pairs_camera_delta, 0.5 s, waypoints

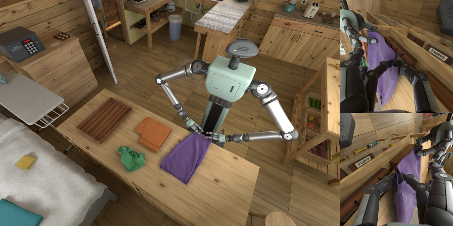R 247 187 1497, 56 82 11, 42 -16 -90, 2, tips 0 -7 145, 23 78 145, 0 12 147, -23 85 143. L 371 245 1454, -80 15 58, 53 63 57, 1, tips 0 8 146, 23 -77 145, 0 -11 148, -23 -77 145. Base. Camera 1312, 2 -60 -80

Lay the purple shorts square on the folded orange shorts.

R: position x=-18 y=-42 z=-111 rotation rx=+16.9 ry=+25.1 rz=+9.2 grip=-2 thumb thumb_x=+0 thumb_y=+23 thumb_z=-13 index index_x=+0 index_y=+0 index_z=+0 middle middle_x=+0 middle_y=-36 middle_z=-22 ring ring_x=+0 ring_y=+5 ring_z=-4 | L: position x=-20 y=-42 z=-108 rotation rx=+21.5 ry=-6.4 rz=-22.4 grip=-1 thumb thumb_x=+0 thumb_y=-25 thumb_z=-15 index index_x=+0 index_y=-1 index_z=+0 middle middle_x=+0 middle_y=+38 middle_z=-24 ring ring_x=+0 ring_y=+0 ring_z=+0 | base forward=+0 left=+0 turn_left=+0.0
